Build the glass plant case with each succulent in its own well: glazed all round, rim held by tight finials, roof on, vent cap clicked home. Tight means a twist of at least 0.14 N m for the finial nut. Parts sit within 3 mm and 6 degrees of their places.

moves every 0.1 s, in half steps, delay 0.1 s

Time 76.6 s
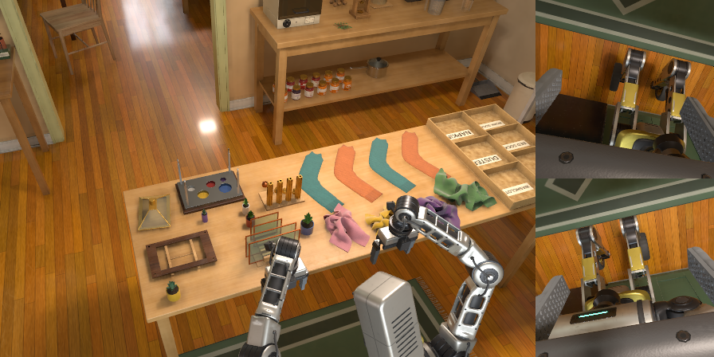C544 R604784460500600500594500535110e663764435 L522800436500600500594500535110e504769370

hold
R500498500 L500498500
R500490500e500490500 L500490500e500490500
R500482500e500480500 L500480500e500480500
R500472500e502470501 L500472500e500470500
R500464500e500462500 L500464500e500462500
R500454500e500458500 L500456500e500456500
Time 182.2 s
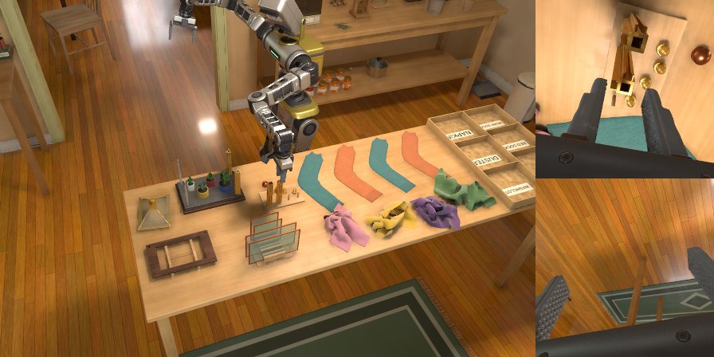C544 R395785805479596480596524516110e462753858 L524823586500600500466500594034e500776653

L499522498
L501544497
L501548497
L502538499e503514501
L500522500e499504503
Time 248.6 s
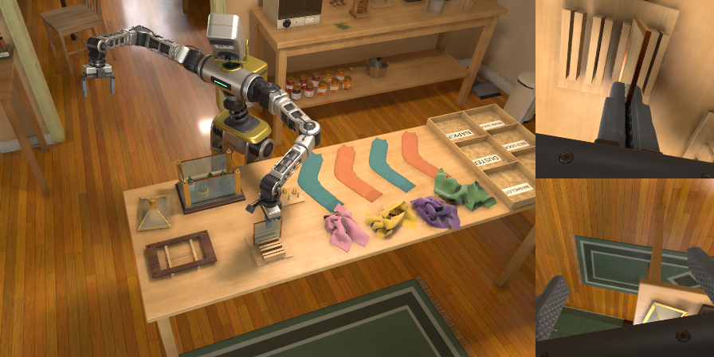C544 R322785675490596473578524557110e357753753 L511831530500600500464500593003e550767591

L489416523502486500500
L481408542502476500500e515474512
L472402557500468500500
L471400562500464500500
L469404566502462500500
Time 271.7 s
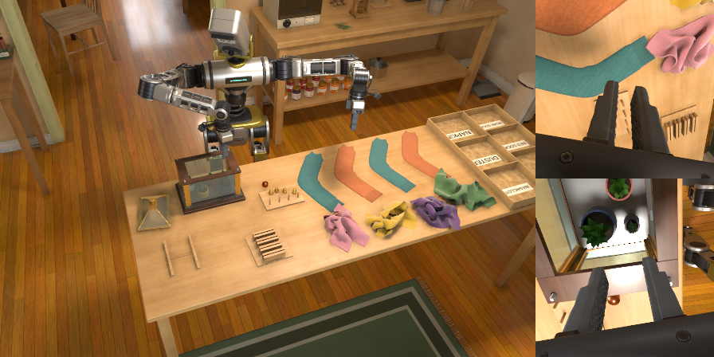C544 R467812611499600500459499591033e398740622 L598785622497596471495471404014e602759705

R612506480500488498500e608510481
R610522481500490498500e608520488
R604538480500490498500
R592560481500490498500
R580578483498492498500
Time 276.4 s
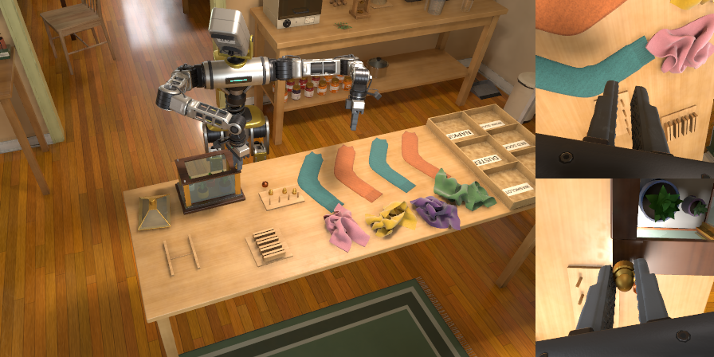C544 R479815593500600500443500582019e412747616 L598785622497596471495471404014e602759705

R500514500502500500500
R500516500
R500514500
hold
hold
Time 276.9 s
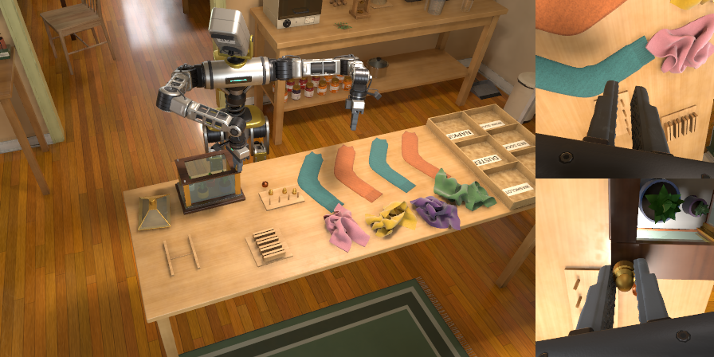C544 R479818594500600501443499582019e413749616 L598785622497596471495471405014e602759705

hold
R500500498
hold
hold
hold
R500500500
hold
hold
hold
R500500500500500500515
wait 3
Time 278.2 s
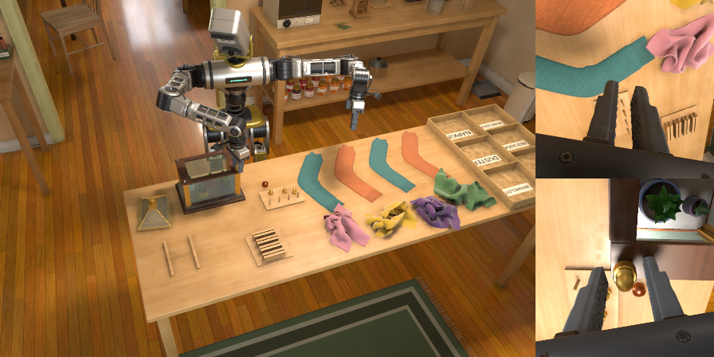C544 R479818594500600501443499582034e413749616 L598785622497596471495471404014e602759705

R500494500
R500472500
R512452499502504498500
R550448506504518491500
R591456514509534484500
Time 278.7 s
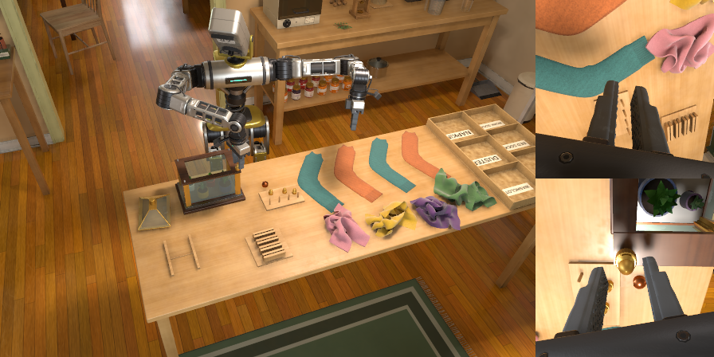C544 R480813594501600501444499583034e413746617 L598785622497596471495471404014e602759705

R616472518510544480500
R626488518509548476500
R628506516507550474500e570510504
R623524513505548474500
R602558511502540479500
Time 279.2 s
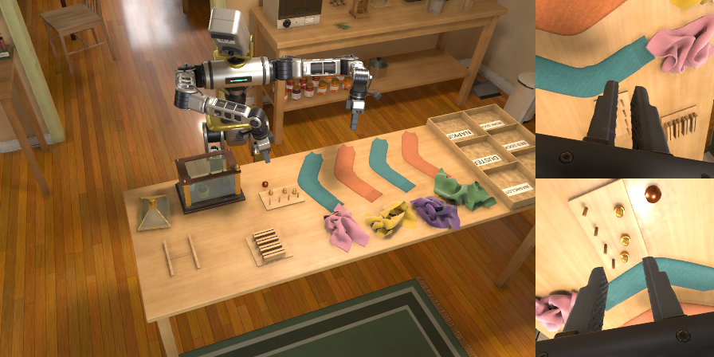C544 R512807598523597504484499599034e429747617 L598785622497596471495471404014e602759705

R579590508501530484500
R560610504499524486500
R550616504498520488500
R544616503498518488500
R542610503498516490500
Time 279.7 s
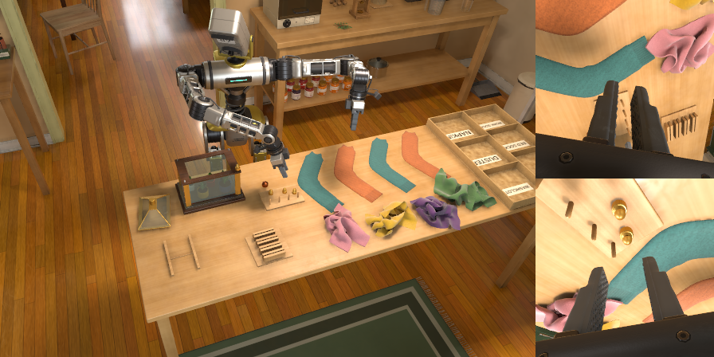C544 R531832600535593498508499600034e443760618 L598785622497596471495471404014e602759705

R533590503498512492500
R523564501497510495500
R510534500
hold
hold
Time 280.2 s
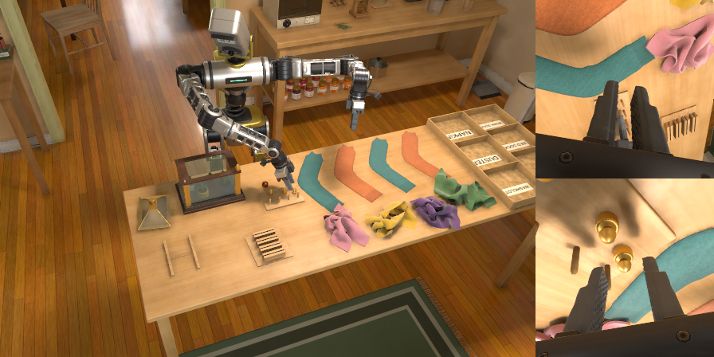C544 R538849601540592493517500598034e451772620 L598785622497596471495471404014e602759705

hold
hold
R507520496
R517538494
R520544498
R516534497
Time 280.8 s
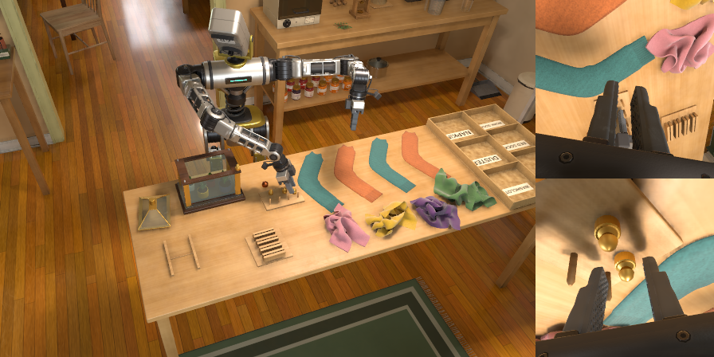C544 R540854600540592493517500598034e453776622 L598785622497596471495471404014e602759705

R508520498
hold
hold
R500500500500500500466
hold
hold
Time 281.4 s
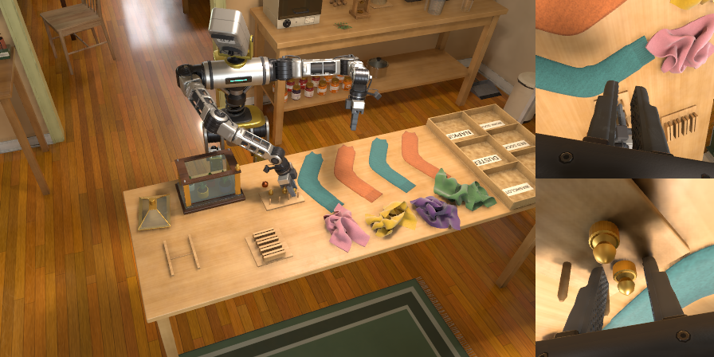C544 R542858600540591493517500598032e456780624 L598785622497596471495471404014e602759705

hold
R500496500
R500476498
R495450497
R476426495
R453410491e444424467
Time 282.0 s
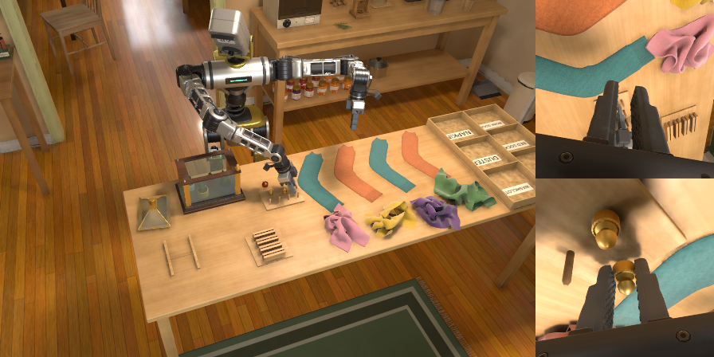C544 R541855600540591493517500598019e455777623 L598785622497596471495471404014e602759705

R438402487e426416471
R434402485
R432402486
R432400486
R430402486
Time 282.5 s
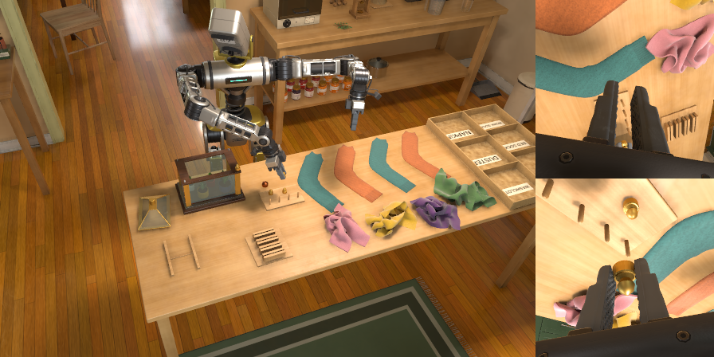C544 R526828596540591493517500598019e437757616 L598785622497596471495471404014e602759705

R427404485
R416414481
R406428479
R395450477
R386470475e402490519
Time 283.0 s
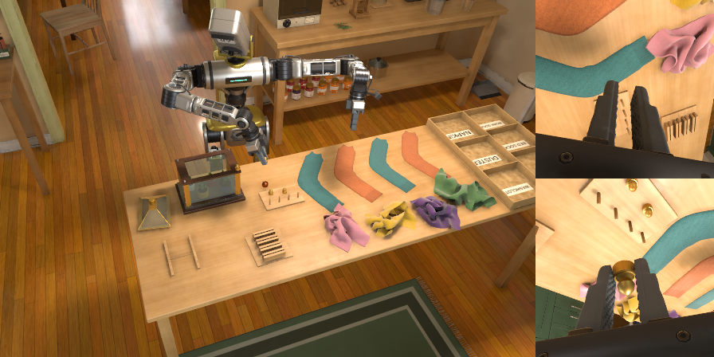C544 R505804592540591493517500598019e415745617 L598785622497596471495471405014e602759705

R382486474
R380496474
R380504474
R382508476
R382512476
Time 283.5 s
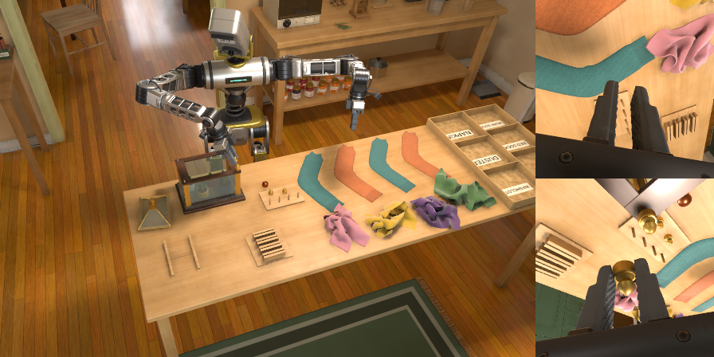C544 R474800585540591493517500598019e389747623 L598785622497596471495471404014e602759705

R384518475e431520539
R384524475e439520539
R386530475
R389534476
R395534477
